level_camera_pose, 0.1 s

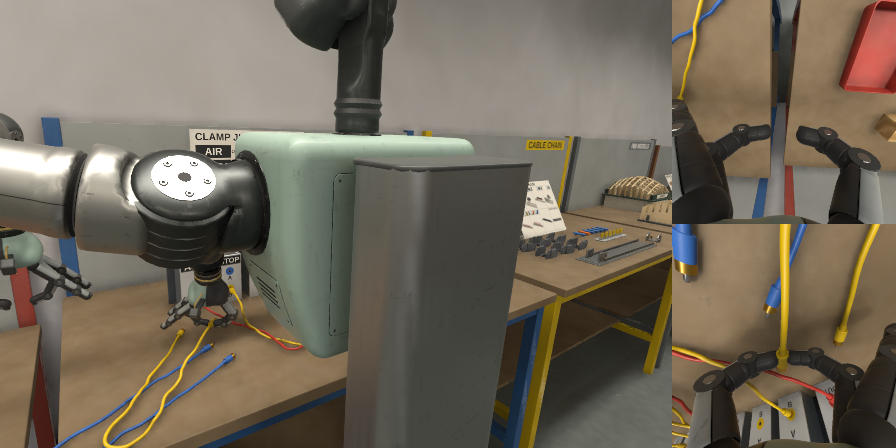R -290 491 868, -8 96 25, -100 -7 -4, 7, tips 0 -14 127, 23 104 128, 0 10 129, -23 103 128. L -567 344 657, -5 100 9, -84 1 -54, 25, tips 0 22 129, 23 -102 129, 0 -20 130, -23 -102 129. Base. Camera 527, 1 25 97, 100 -4 0
R427623467492596525400493496007t500500500i500500500m500500500r500500500 L358586414495600509416501446025t500500500i500500500m500500500r500500500 B500500500

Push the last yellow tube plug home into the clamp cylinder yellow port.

R435614464487596524402491484000t500516489m500474482 L364588420495599511413501451025t500500499
